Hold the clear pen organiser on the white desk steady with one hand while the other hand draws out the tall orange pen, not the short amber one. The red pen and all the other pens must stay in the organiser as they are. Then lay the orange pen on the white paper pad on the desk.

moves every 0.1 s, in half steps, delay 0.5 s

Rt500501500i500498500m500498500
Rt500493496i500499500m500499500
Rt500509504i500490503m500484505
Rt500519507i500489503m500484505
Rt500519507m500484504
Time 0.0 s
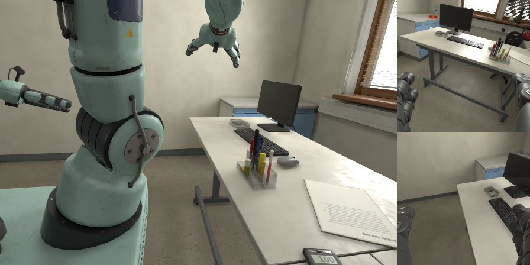C517 R515489455498540592599514497153t500408677i515590678m485590678e478430318 L383536435582534546554480418152t500592677i515409678m485409678e318440352

Rt500520506i500493501m500484503
R500500500t500520505i500494501m500484503
Rt500520504i500494501m500484502
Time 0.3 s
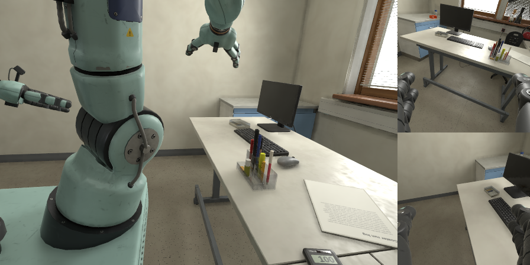C517 R515489455498540592599514497153t500406675i515589678m485588678e478430318 L383536435582534546554480418152t500592677i515409678m485409678e318440352

Rt500520502i500494500m500484501
Rt500519501i500495500m500484500
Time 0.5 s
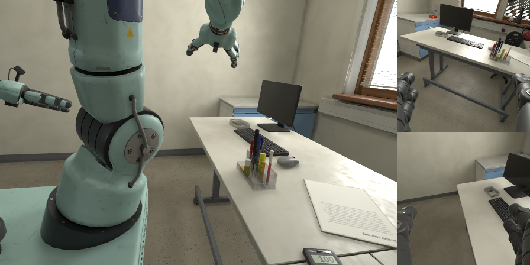C517 R515489455498540592599514497136t500419681i515580681m485576683e478430318 L383536435582534546554480418152t500592677i515409678m485409678e318440352

Rt500516500i500495500m500484500
Rt500513499i500495500m500484499
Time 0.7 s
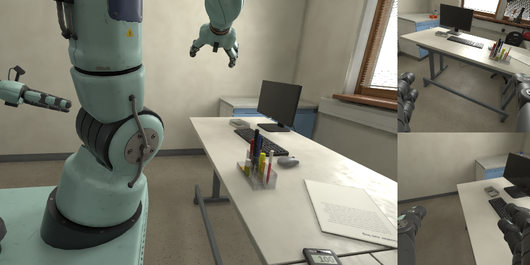C517 R515489455498540592599514497120t500430684i515577681m485567684e478430318 L383536435582534546554480418152t500592677i515409678m485409678e318440352

Rt500510499i500495500m500484499
Rt500509498i500495499m500487498
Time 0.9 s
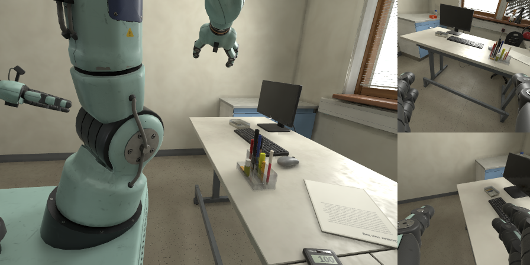C517 R515489455498540592599514497100t500443687i515573682m485557685e478430318 L383536435582534546554480418152t500592677i515409678m485409678e318440352

Rt500503499i500499499m500495499 L502500500t500498500i500502500m500502500
R504500500t500502499i500499499m500497499 L514498498504502502500t500494500i500506500m500506500
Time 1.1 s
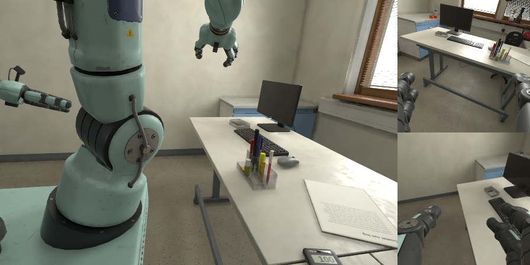C517 R515489455498540592599514497082t500454687i515570682m485548685e478430318 L383536435582534546554480418152t500592677i515409678m485409678e318440352

R508502502498500498500t500502499i500498500m500497499 L530496497508506504500t500491500i500509500m500509500
R512504502496502498500t500503499 L552496493512510506500t500490500i500510500m500510500
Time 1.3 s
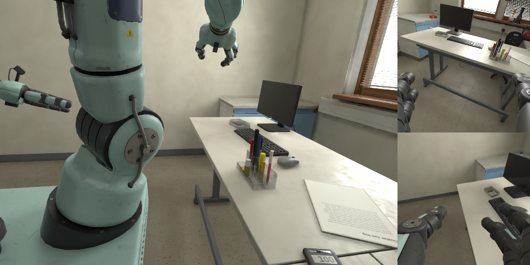C517 R515489455498540592599514497068t500462687i515567682m485538685e478430318 L383536435582534546554480418152t500592677i515409678m485409678e318440352

R514506504494502498500t500503499i500497500 L570496492514514508500t500490500i500510500m500510500
R516506504494502496500t500503499m500498499 L586492490518516510500t500492500i500510500m500510500
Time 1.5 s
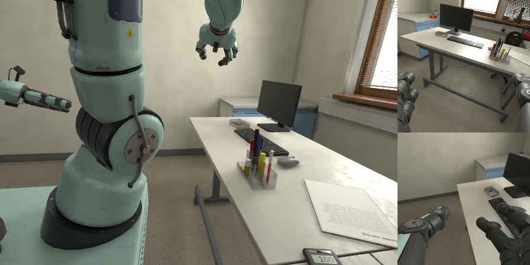C517 R515489455498540592599514497057t500468686i515563681m485530684e478430318 L383536435582534546554480418152t500592677i515409678m485409678e318440352

R520506504494502496500t500503499 L598490488522518512500t500493500i500510500m500510500
R524508505492504496500t500503499i500498500m500498499 L606492486526520515500t500494500i500511500m500511500
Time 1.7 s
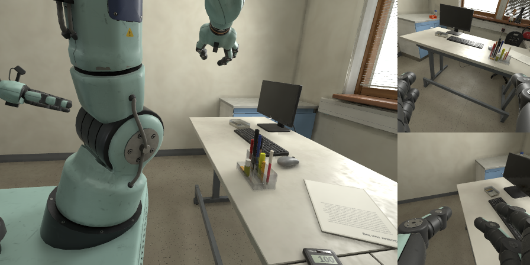C517 R516489455498540592599514497056t500468685i515563681m485529684e478430318 L385536435582534545553482417151t500588677i515414678m485414678e319440352

R526508507492504496500t500503499m500498499 L606494486526520515500t500494500i500511500m500511500
R528510507490504494500 L604494488524520515500t500493500i500511500m500511500
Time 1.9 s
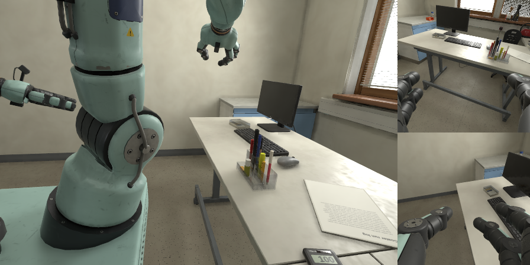C517 R517490456499542591599513495052t500470685i515562681m485527683e478430320 L392535434583534543550487414138t500581677i515421678m485421678e321440354

R532508505490504494500t500502499m500498499 L604494488524522515500t500493500i500511500m500511500
R536510505488506494500t500502499 L606496488526522515500t500492500i500511500m500511500
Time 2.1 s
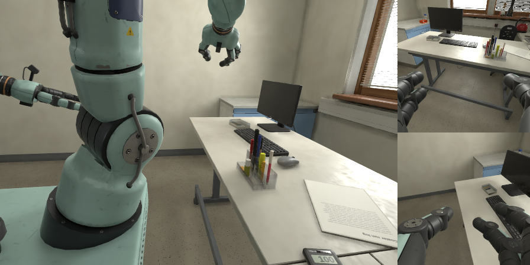C517 R519490456500544590599511495049t500472684i515561681m485526683e478430321 L401534433585535540544496411126t500576677i515427678m485427678e324439355

R538510507488506494500t500502499m500498499 L606498486526520515500t500492500i500511500m500511500
R540510507488506492500t500502499 L606498488526520515500t500491500i500512500m500512500
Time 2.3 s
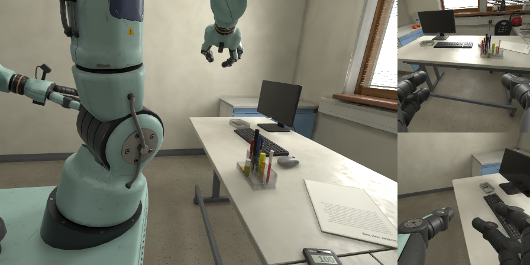C517 R522492457502547588599509492046t500474683i515560681m485525682e478429324 L416534431586536536536509407113t500571677i515435678m485435678e327439358

R540508505488506492500t500502499m500498499 L606498488526522515500t500491500i500512500m500512500
R540510503486506494500t500502499 L604498490526522515500t500491500i500512500m500512500
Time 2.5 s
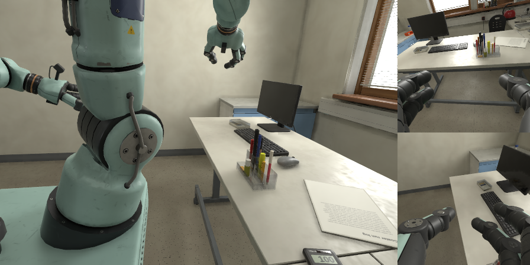C517 R525492457504549587599507491045t500475683i515559681m485524681e478429326 L424533430587537534530516406105t500568677i515440678m485440678e332439361

R538508503486506494500t500502499 L604500490526522515500t500491500i500512500m500512500
R540506503488506492500t500502499m500498499 L604500490526522515500t500491500i500512500m500512500
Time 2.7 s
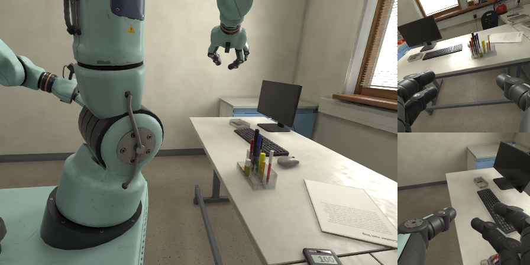C517 R529494458507553585599505489043t500476682i515559681m485523681e478428330 L435533429587539530521527406094t500563677i515447678m485447678e337439365

R540506501488504492500t500502499 L602502490528520515500t500490500i500512500m500512500
R540506501486504494500t500502499 L598502492528520515500t500489500i500511500m500511500
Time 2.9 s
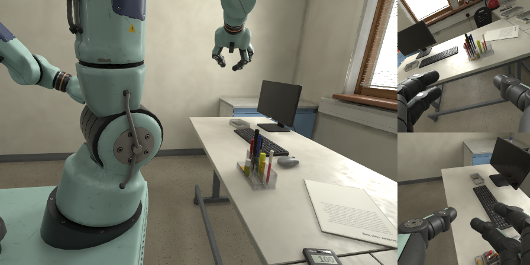C517 R533495458510556582599501487041t500478682i515559681m485522680e478428333 L447533427587541527511536408081t500558677i515454678m485454678e344439368

R540504501486506494500t500502499m500499499 L598504494526522515500t500488500i500511500m500511500
R540504501486506492500t500502499m500499499 L598504496526522515500t500488500i500506500m500506500
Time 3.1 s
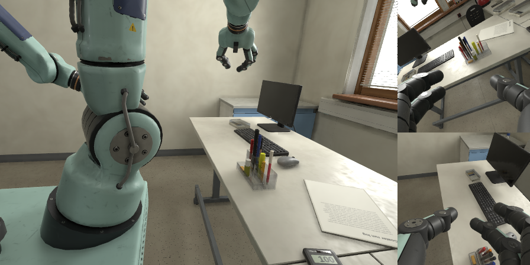C517 R538496459513560579599498485039t500479681i515559681m485522680e478428337 L458533426587543523501545411069t500552677i515461678m485461678e351440371

R538504501488506492500t500502499m500499499 L596504498526520515500t500489499i500505499m500505499
R536504499488506494500t500502499 L592502498526520513500t500489500
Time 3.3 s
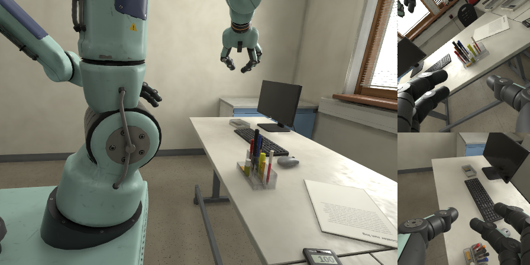C517 R542497459516563576598495483038t500480680i515559681m485521680e478428340 L469533425587546520492554416056t500547677i515468678m485468678e358441373

R534502497490506494500t500502499 L584502500524520513500t500494500
R530500499490504494500t500502499 L582502502524518513500t500495500
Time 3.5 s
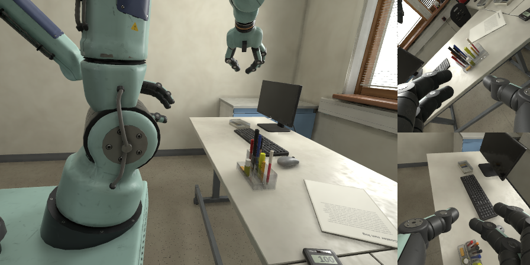C517 R546497459519566573598492482036t500481680i515559681m485520679e479428343 L480534424586548518482561423043t500540677i515475678m485475678e365443375

R528500499490504494500t500502499e501502524 L584502502524518513500t500498499
R528500497492504494500t500502499 L588504502526520513500t500495498i500503499m500503499
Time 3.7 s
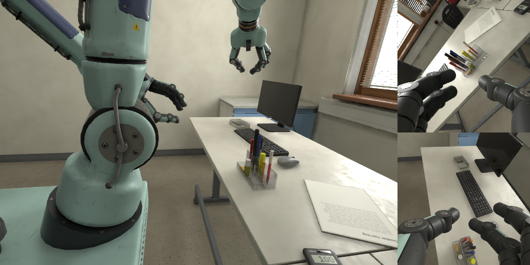C517 R551498459522569569597488481035t500482679i515559681m485519678e480428346 L490535423584551516472567431031t500532677i515479678m485479678e373445377

R524498497492504494500t500501499 L590504504526520515500t500499499i500499500m500499500
R520498498492502496500t500501499 L590504506526520515500t500497500i500501500m500501500
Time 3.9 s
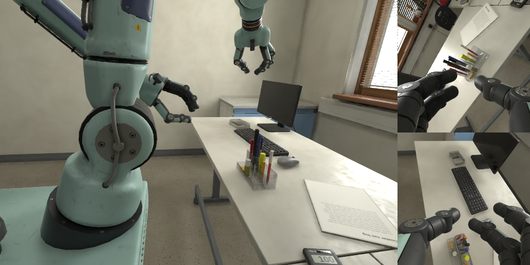C517 R555498459525571565597485479033t500483679i515559681m485519678e480428348 L500535423583554514464571439023t500526677i515481678m485481678e380447378

R520500498494502496500 L590502506526520515500t500497500i500502500m500502500
R518500498496502498500 L580504508524518513500t500497499
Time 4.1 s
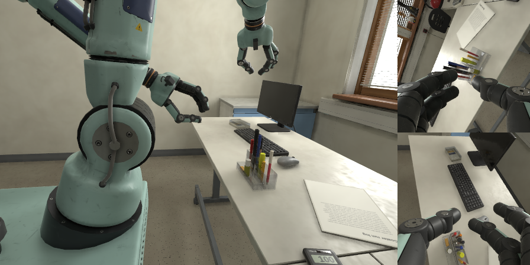C517 R558498458527573563596482479032t500484678i515559681m485519678e481428351 L509536423581557513457574448020t500524677i515481678m485481678e389449376

R512498500496502498500 L568504506520516510500t500501501i500499501m500499501
R508498498496502498500 L548502503516512506500
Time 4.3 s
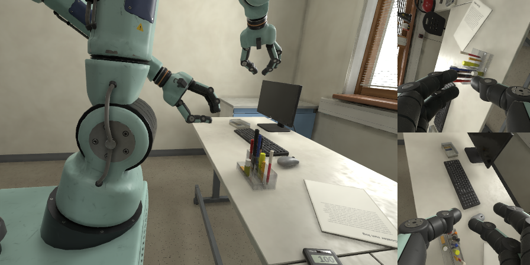C517 R561499458530574560595479478031t500485677i515559681m485519678e481428352 L518537423579560512449576459017t500521676i515482677m485482677e401452372

R506500500 L532500501510508504500
L516500502506504502500
